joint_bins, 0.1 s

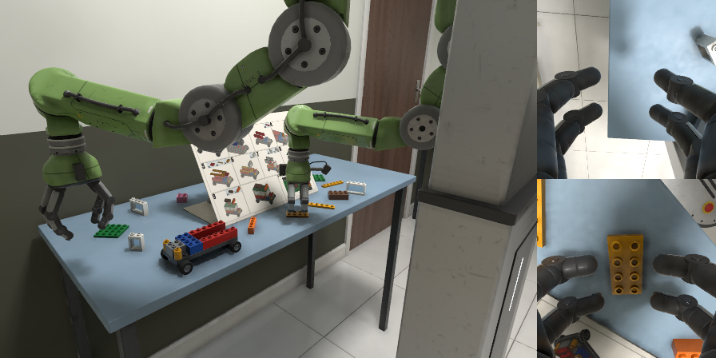R joints -17 -22 29 87 38 -115 -79, 369 -110 21, 0 0 -100, -69 72 0, 42, tips 19 -30 131, 18 28 130, -18 28 130, -18 -28 130. L joints 30 0 43 58 135 126 -162, 468 424 113, 0 0 -100, 5 -100 0, 45, tips 19 31 147, 18 -30 147, -18 -31 147, -18 30 147. Torso joints 771. Base. Camera -237 587 413, 69 -66 -31, -69 -72 0

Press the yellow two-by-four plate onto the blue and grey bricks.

128 128 128 128 128 129 128 85 128 130 128 128 128 127 128 128 128 128 128 128 128 128 128 128 128 128 128 92 128 128 128 128 128 128 128 128 128 128 128 128 128 128 128 128
